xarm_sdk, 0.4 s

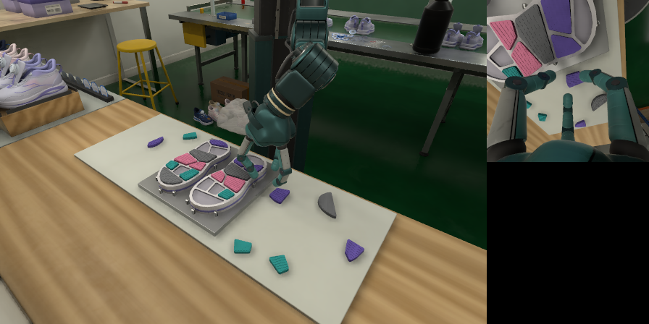R 433 -199 891, 0 0 -100, 21 98 0, 45, tips 0 -31 153, 26 15 153, -26 15 152. Base. Camera 934 -347 1300, -79 15 -59, 19 98 -1
arm.set_servo_cartesian([433.0, -198.6, 891.2, 179.8, -0.2, 168.0])
arm.set_gripper_position(257)
arm.move_thumb(0.0, -31.0, 152.6)
arm.move_index(26.3, 15.2, 152.8)
arm.move_middle(-26.5, 15.3, 152.0)
base.move(0.0, 0.0, 0.0)

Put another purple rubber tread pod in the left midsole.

arm.set_servo_cartesian([445.7, -179.8, 862.8, 180.2, -0.1, 185.2])
arm.move_thumb(0.0, -30.8, 152.5)
arm.move_index(26.6, 15.4, 152.8)
arm.move_middle(-26.8, 15.0, 152.0)
